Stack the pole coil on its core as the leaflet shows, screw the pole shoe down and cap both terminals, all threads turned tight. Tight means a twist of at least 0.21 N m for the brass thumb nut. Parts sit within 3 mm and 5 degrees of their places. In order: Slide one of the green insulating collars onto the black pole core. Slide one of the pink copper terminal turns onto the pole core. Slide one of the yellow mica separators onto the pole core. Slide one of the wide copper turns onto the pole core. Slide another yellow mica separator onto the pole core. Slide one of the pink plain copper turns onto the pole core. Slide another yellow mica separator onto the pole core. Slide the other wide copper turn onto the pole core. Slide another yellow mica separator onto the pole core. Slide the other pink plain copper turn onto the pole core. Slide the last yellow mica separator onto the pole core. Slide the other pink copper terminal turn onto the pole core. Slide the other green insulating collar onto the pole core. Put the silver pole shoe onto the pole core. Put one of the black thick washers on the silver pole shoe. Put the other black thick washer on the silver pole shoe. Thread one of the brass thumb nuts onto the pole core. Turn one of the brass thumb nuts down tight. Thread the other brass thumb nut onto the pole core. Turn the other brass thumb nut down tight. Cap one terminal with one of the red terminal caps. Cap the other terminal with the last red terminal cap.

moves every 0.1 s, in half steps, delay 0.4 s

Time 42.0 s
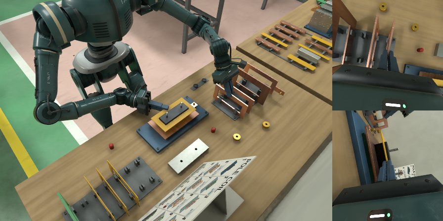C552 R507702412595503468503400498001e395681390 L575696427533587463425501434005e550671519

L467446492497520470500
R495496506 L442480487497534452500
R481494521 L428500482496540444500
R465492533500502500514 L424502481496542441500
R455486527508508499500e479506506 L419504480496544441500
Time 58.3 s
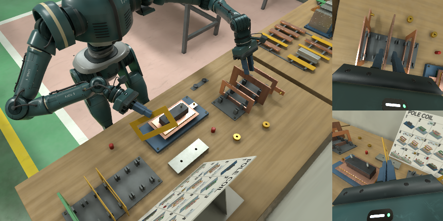C552 R494680390588525459475450417001e374681394 L598686452534587463425501434025e557649543

R545512561426482512500
R543516560428484512500
R533530550444488509500
R521544534465492506500
R510548516483494504500
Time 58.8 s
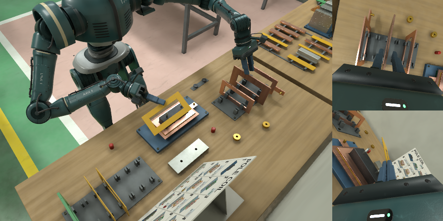C552 R506683406592506462494405469001e387687396 L598686452534587463425501434025e557649543

R502540504e498506506
R500528500
R498516499
R500508500
R500506500
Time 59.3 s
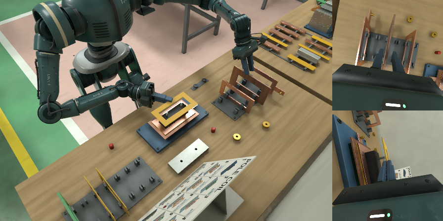C552 R511694414595501468500400499001e391691400 L598686452533587463425501434025e557649543

hold
hold
hold
R499504502497500500500 L505516494
R499508504497498500500 L511532488
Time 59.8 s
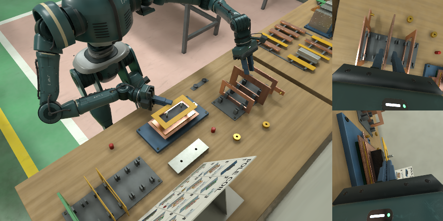C552 R511696414595501468500400499001e391691400 L598686452534587463425501434025e557649543

R500510503 L512538486
R500510500 L511530488500500500475
R499512502 L508520491
R499514502 L505514494
R500514500
R500510500
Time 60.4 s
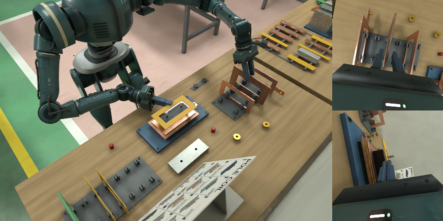C552 R511698415595500469500400500001e391692401 L601693449533587463425501434025e556652540

hold
R500502500
hold
hold
R500502500502500501500 L500494500
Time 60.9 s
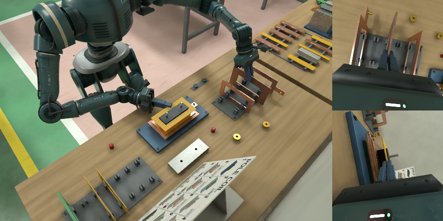C552 R511701415595500469500400500001e390693402 L601695448533587463425501434005e556653539

R500506500503500505500 L500482500
R500510500508500509500 L502462501
R500512500509500514514 L501438498e507472498
R500506500505500510508 L500412500e508466497
R499500502503500505500 L497400500
R499502502 L487400494497506492500
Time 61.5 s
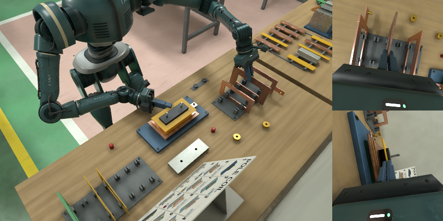C552 R511703415595505469504400497001e391692401 L601692449533587464425501434005e557652539

R497496503 L469412486497512482500
R488496514 L442438475498522466500
R475494523501502498500 L415468463496534454500
R460488518507506498500 L397488454495542445500
R449478500517514499514 L389494453496544441500
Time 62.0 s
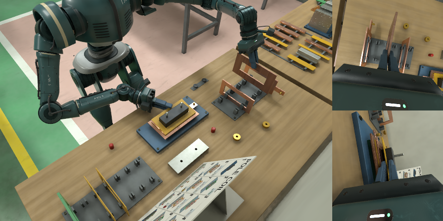C552 R511703415595511469510401494009e391691400 L599671448535586462423504436005e558645538

R442466460531526498500e460486494 L385502452496546441500
R438456422544536496500e458476484 L385506452495546439500
R437454402549540495500e459470480 L387510453495544439500
R437458396552542495500e465468477 L384516453495544439500
R439464393552542495500e469464475 L384524453495542439500e491546462
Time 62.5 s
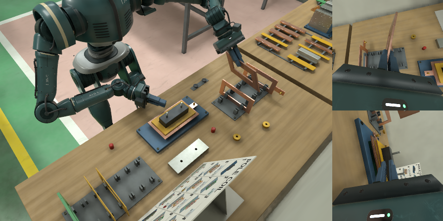C552 R501699417592514463508402483016e383691401 L575665437556561444417542464005e557648540

R442472390552544495500e473460473 L385534455496542441500e486550458
R443482389552544495500 L384538456495542442500e482552460
R443490389554542497500 L384540459495540442500e479550457
R445498387554544497500 L383542458493540441500e477546453
R448502387554544497500 L390544459494538444500e479540455
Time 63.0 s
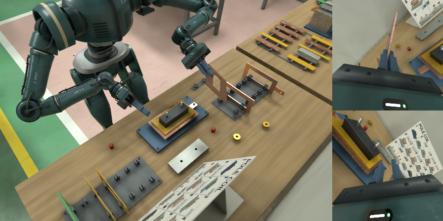C552 R483688387572536441486424437023e374681395 L540673423549524416448585494005e555660531

R446504389554544497500 L416554471495530458500e479534466
R446502391552542495500 L449558485497518473500
R448500393552542495500 L478550494498508487500
R451502395552542495500 L493534499
R460510412546536496500 L503518500
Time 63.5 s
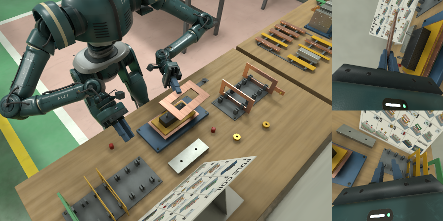C552 R470687359551562440457458420023e369671389 L512685413524503403491600501005e549672520

R470514431537528498500 L503510500
R483510461518516500500 L500504500
R492504488504506501500 L500502500
hold
L500496500497500497500
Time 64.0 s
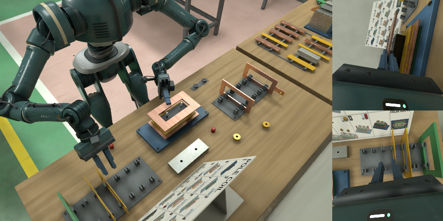C552 R457689332536584459428497431023e375667384 L508696411519501402499600501005e546676520

R502500501500500500500
L499496502495500496500
hold
hold
L500496500
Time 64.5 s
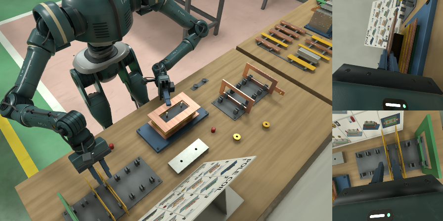C552 R456690328533586462425500434023e376666384 L508697411519501402499600501005e546677519

hold
R503506497 L500496500496498499500
R508520491
R512530486 L498498499496500499500
R512532486 L500502500
R509524489500500500477 L500506500
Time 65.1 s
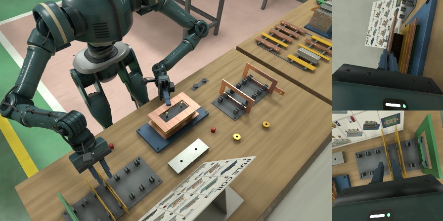C552 R456690328533586462425501434023e376667384 L508697411520500402500600499005e546677519

R504514493 L500510500
R503506497 L500510500
L499508502
L500506500
hold
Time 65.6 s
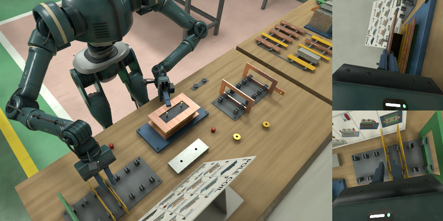C552 R459697325533587463425501434011e379669384 L508699411520499402500600499005e545678519

hold
hold
hold
hold
R500492500 L500498500500500500500
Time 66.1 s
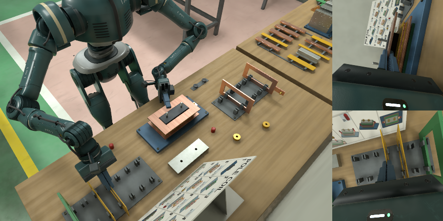C552 R459697325533586462425500434001e380669384 L508701411520499402500600499005e544679520

R500482500 L500500500503500500500
R500466500498500499500 L498502499507500504500e507490492
R499452502 L498508499512500508514
R502434504497498500500 L500502500509500505507
R509426514492494501500 L500498500504500501500
R527452542472480502500
R545484577452466503500 L497496503500500500500
R557502596442460505500 L488494514
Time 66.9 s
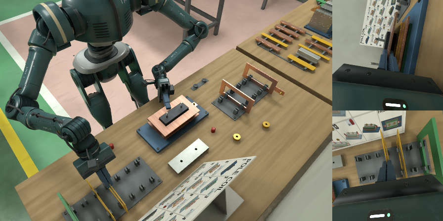C552 R459689325534586462425500434001e381666383 L508702411519508402495600507015e546677518

R562504602439456505500 L476492527
R563504604439456505500 L467490543499498502500
R562506605439456502500 L467486553499496504513
R561504607439456502500 L486480552500488516500
R562504608438456504500 L520474544502478528500e502498525
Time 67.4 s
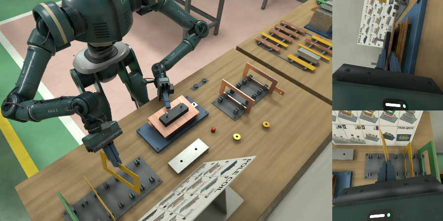C552 R470681342543569442444471422001e376669386 L506701413519510402495599509012e546677519

R563504607439456505500 L557462535502468540500e512486526
R564506609439456505500 L584456529502460549500e516478527
R561506612438456504500 L598458528504456556500e517472526
R560508614438456504500 L604464525504454559500e518468522
R559508611441456504500 L608474520504452559500e520466517
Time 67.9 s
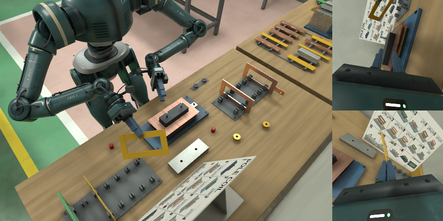C552 R488683374570531436480422440001e378679391 L507694426532516407474596507025e546678527

R555512604444460504500 L610484517504452556500e518464516
R540528578458470503500 L610494514505454558500e517464515
R524544548475480502500 L610500511504454559500e515468510
R511546521 L608504510504452559500e513472506
R505536504497498500500 L610504511504452559500
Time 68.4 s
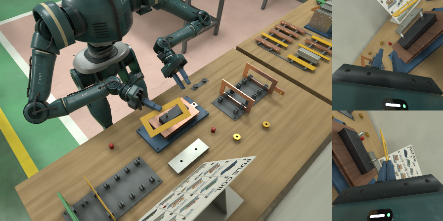C552 R503685402590506457499401483001e386686396 L533686432552540424431572490025e551669533

R500522500 L607502512504454559500
R500512500 L601504512504456556500
R501508498 L587512510503460551500
R501506498 L567520509502468540500
L536514505500482521500
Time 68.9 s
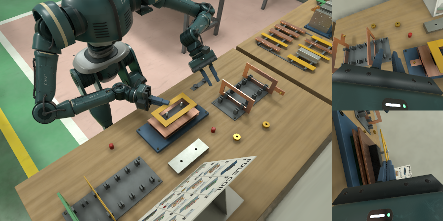C552 R508695412595501468501400500001e387690399 L563686435549571450415528456025e554661534

L511504502
L502500501500500500500
L499500502
hold
R498500499 L500504500
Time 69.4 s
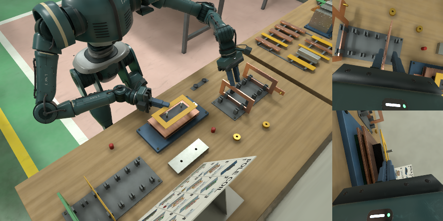C552 R508696411595501468501400500001e387690399 L581689437533587463425500434025e555660530

R498502499 L507518492
R498504499 L512532486
R500508500 L512534486
R500510500 L511530488501500498475
R499512502 L508520491
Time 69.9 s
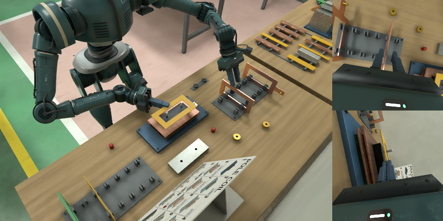C552 R508697411595501468501400500001e387690399 L581691437533587463425500434025e555661530

R500512500 L505512494
R500512500
R500510500
R500506500
hold
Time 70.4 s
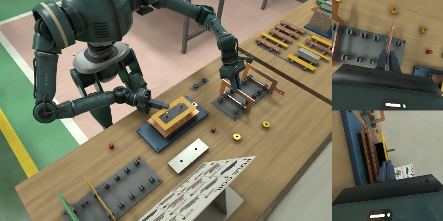C552 R508699411595501468501400500001e387691400 L584697434533587463425501434005e554663527

hold
R500502500502500501500 L500494500
R500502500506500505500 L500484500
R500502500508500509500 L500466500
R500502500508500512514 L500448500
R500498500506502508508 L497430497498502496500
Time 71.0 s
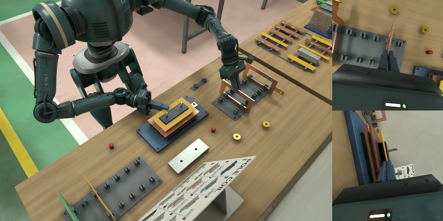C552 R508701411595501468501400500001e387691401 L584697434533587464425501434005e554663527

R500496500 L488422495498506490500
R497496503502500501500 L460446488497520473500e506484508
R493496508 L432480480497534452500e500500518
R479494524e490500499 L418500475495540442500e495514517
R465492536501500498514e479502506 L413502471495544439500
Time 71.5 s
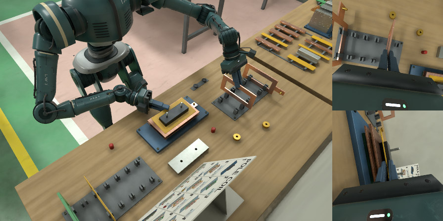C552 R508701411594510467508401493009e388690399 L583685434534586463424502435005e556659526

R452486527507506498500e468502509 L410502472496544441500
R445478502517514499500 L408502472496544441500
R438468459531524498500 L406502471496544441500
R435460419541534496500 L406502471495544439500
R433458398549540495500 L405502472496542438500
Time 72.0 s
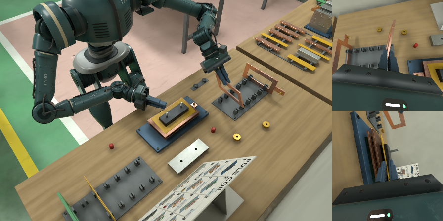C552 R502699417594511467509401492014e383690400 L564681427555562445416539461005e554662529

R434460391552542495500e457450470 L403504474496542438500
R436466388552542495500e462442467 L402502472495544439500
R439474385552542495500e463440470 L401502474495544439500
R439486382552542495500e463438475 L401504474495542439500e493510475
R440494380552542495500 L405508475495538442500e494508471
